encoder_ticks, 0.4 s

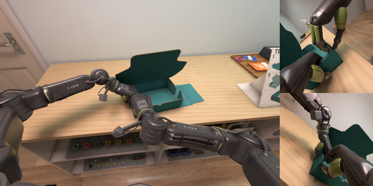R joints 56 13 -82 119 -1 -85 66, 431 97 935, 44 14 -89, 79 41 45, 11, tips 15 35 123, 21 61 124, 4 61 125, -12 58 122, -28 60 110. L joints 64 50 -74 94 -79 51 139, 487 138 877, 2 -12 -99, -29 95 -12, 7, tips 15 -37 125, 21 -59 126, 4 -57 125, -12 -54 122, -27 -60 109. Torso joints 412. Base. Head 12 46. Camera 99 17 1382, 68 14 -72, 20 -98 0
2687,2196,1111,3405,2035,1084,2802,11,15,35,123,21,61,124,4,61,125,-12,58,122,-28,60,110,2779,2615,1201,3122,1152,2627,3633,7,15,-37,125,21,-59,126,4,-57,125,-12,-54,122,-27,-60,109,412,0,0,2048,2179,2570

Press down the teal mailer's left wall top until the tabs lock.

2678,2198,1103,3386,2035,1096,2802,9,16,36,123,21,59,124,4,62,125,-12,58,122,-28,60,110,2780,2615,1202,3122,1154,2628,3632,0,17,-43,123,21,-56,125,4,-56,125,-12,-52,121,-27,-61,109,412,0,0,2048,2178,2570
